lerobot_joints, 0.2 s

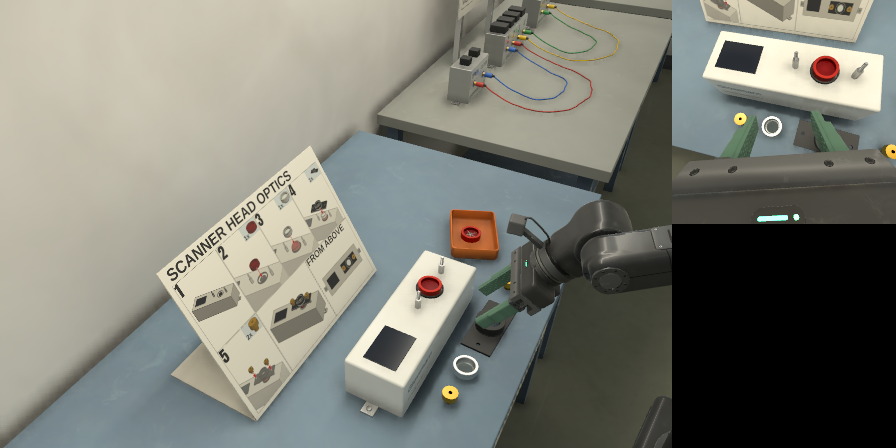R joints -25 -1 113 -1 29 2, 449 105 943, 57 25 -78, 41 -91 0, 66. Torso joints 291. Base. Camera 196 796 1666, 50 -61 -62, -79 -62 -3
{"j1.pos": -24.8, "j2.pos": -0.8, "j3.pos": 113.4, "j4.pos": -1.3, "j5.pos": 28.6, "j6.pos": 1.6, "grip.pos": 60, "t1.pos": 290.8, "forward.pos": 0.0, "left.pos": 0.0, "turn_left.pos": 0.0}

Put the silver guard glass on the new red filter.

{"j1.pos": -28.1, "j2.pos": 4.1, "j3.pos": 112.9, "j4.pos": -0.3, "j5.pos": 27.9, "j6.pos": 0.3, "grip.pos": 60, "t1.pos": 290.8, "forward.pos": 0.2, "left.pos": 0.0, "turn_left.pos": 0.0}
